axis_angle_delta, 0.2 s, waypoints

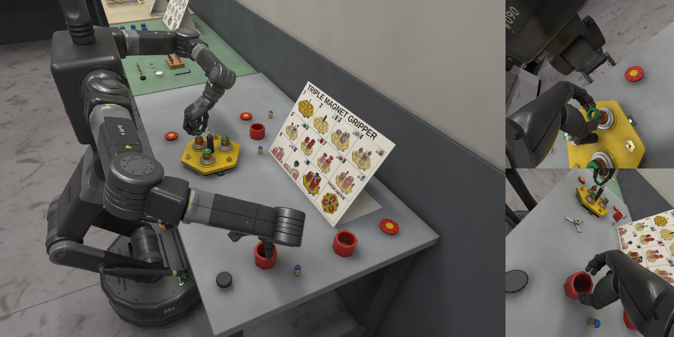R 300 -574 890, 0 0 -100, 24 97 0, 45, tips 15 17 125, 24 77 125, 6 77 126, -10 41 66, -21 39 59. L 277 -32 925, 0 0 -100, 100 0 0, 22, tips 13 -27 124, 24 -64 126, 7 -65 126, -10 -43 55, -22 -42 51. Base. Camera 59 -1040 1597, 30 70 -65, 92 -40 0

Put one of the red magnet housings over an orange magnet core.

right position: 0.0 0.0 -0.3; gripper: 7.2; thumb: 0.0 -1.5 0.0; index: 0.0 1.4 0.0; middle: 0.0 1.3 0.0; ring: 0.0 0.0 0.0; little: 0.1 0.0 0.0
left position: 0.1 0.0 -0.4; gripper: 0.7; thumb: 0.1 -1.7 -0.5; index: -0.2 0.9 -0.2; middle: 0.0 1.0 -0.4; ring: 0.0 0.0 0.0; little: 0.0 0.0 0.0
base: 0.0 0.0 0.0
